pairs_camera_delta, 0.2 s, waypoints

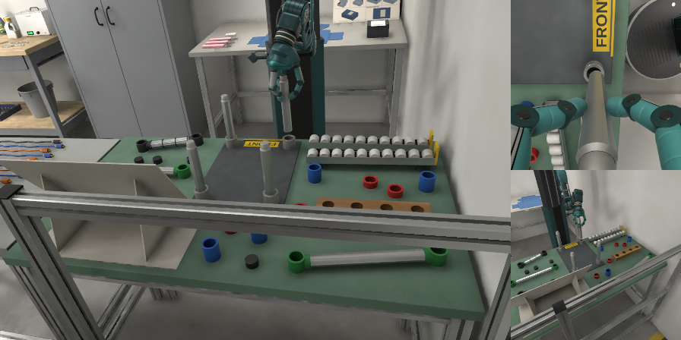R 92 -233 1210, 11 83 54, 69 -46 57, 22, tips 0 -19 151, 18 10 151, -16 9 152. Base. Camera 664, -11 -83 -54

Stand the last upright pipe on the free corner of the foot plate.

position x=+2 y=+17 z=+5 rotation rx=-0.1 ry=-0.2 rz=+0.2 grip=-15 thumb thumb_x=+0 thumb_y=+15 thumb_z=-7 index index_x=-19 index_y=-13 index_z=-12 middle middle_x=+18 middle_y=-12 middle_z=-11 | base forward=+0 left=+0 turn_left=+0.0
